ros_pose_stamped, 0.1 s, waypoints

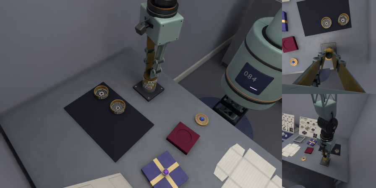R 500 -287 903, 0 0 -100, -25 -97 0, 28. Camera 920 43 1422, -46 -41 -79, -73 68 7
pose: {position: {x: 0.4999, y: -0.2867, z: 0.9026}, orientation: {x: -0.992, y: 0.129, z: -0.002, w: 0.001}}
gripper: {position: 0.0281}

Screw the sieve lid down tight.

pose: {position: {x: 0.5003, y: -0.2868, z: 0.9026}, orientation: {x: -0.980, y: 0.201, z: -0.003, w: 0.000}}
gripper: {position: 0.0000}
